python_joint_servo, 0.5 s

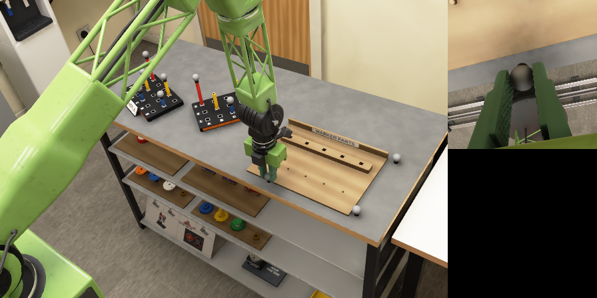R joints 9 59 116 2 5 -11, 752 -111 34, 0 0 -100, 0 -100 0, 22. Torso joints 816. Base. Camera 32 -697 1034, 51 53 -68, 61 -78 -15
arm.servo_j([0.160, 1.033, 2.025, 0.032, 0.083, -0.188])
arm.gripper.move(0.022)
torso.move(0.816)
base.move(0.000, 0.000, 0.000)

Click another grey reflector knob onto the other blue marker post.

arm.servo_j([0.052, 1.010, 1.866, 0.008, 0.265, -0.057])
arm.gripper.move(0.000)
